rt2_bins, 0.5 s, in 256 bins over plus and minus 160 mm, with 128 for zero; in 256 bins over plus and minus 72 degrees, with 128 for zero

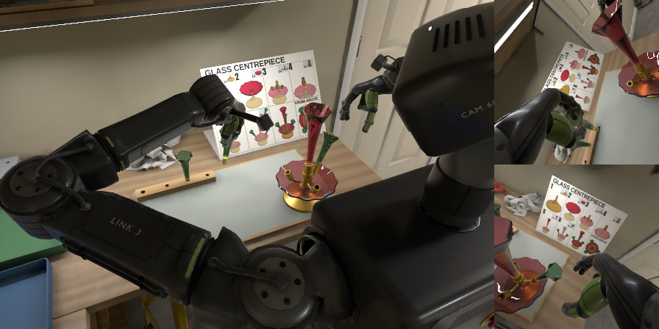R 455 -239 223, -12 26 -96, 99 4 -11, 66, tips 15 6 125, 24 87 126, 7 87 125, -10 40 65, -22 39 58. L 486 111 244, 25 7 -97, -72 68 -14, 19, tips 15 -28 124, 25 -61 125, 6 -62 125, -10 -43 56, -22 -41 51. Base. Camera -135 324 700, 71 -30 -63, -39 -92 0

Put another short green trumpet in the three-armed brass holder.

0 94 65 145 104 117 135 82 128 128 128 128 128 128 128 128 128 128 128 128 129 128 129 70 58 117 137 119 93 244 128 128 128 128 128 128 128 128 128 128 128 128 128 128 128 128 128 128
